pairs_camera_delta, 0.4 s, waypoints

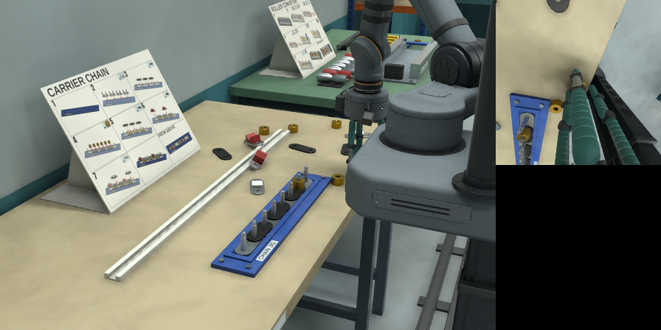R 279 8 1541, 0 92 39, 82 -23 53, 46. Base. Camera 1471, 0 -92 -39

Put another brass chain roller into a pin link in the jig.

position x=+0 y=+0 z=+0 grip=-43
